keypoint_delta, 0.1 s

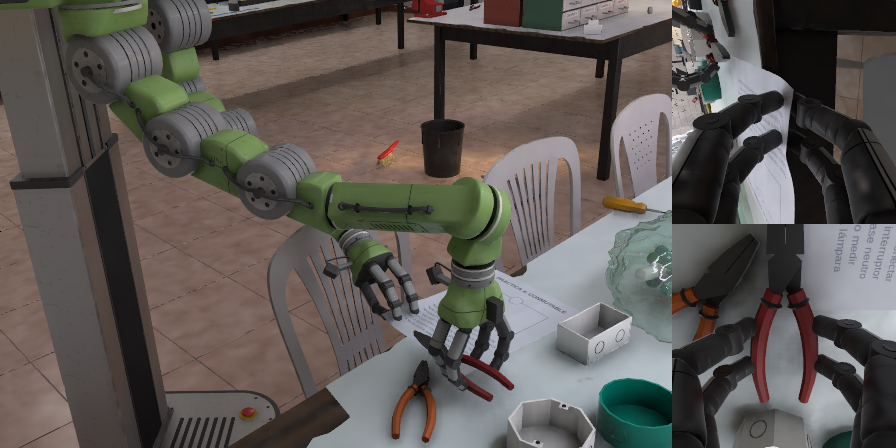R 162 643 875, 0 100 0, 82 0 58, 40, tips 18 -27 146, 18 29 146, -18 32 146, -18 -32 146. L 79 671 1080, 46 49 -74, -26 87 42, 0, tips 18 6 148, 18 -8 148, -18 -8 148, -18 6 149. Camera 1447, -2 42 91, 100 6 0

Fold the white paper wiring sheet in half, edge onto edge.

R489490491512499508487499491t500515495i500478493m500476493r500523493 L499500500t500480489i500529484m500527485r500470483
